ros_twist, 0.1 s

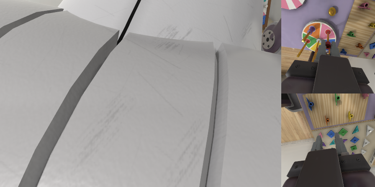R 339 -251 971, 0 0 -100, 100 1 0, 38. L 388 -50 946, 0 0 -100, 0 -100 0, 16. Base. Camera 149 109 1469, 49 -16 -86, -31 -95 0

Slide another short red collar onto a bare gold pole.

right_twist: {linear: {x: 0.000, y: 0.000, z: 0.000}, angular: {x: 0.00, y: 0.00, z: 0.00}}
right_gripper: {position: 0.038}
left_twist: {linear: {x: 0.000, y: 0.001, z: -0.022}, angular: {x: 0.00, y: 0.00, z: 0.00}}
left_gripper: {position: 0.000}
cmd_vel: {linear: {x: 0.000, y: 0.000}, angular: {z: 0.00}}
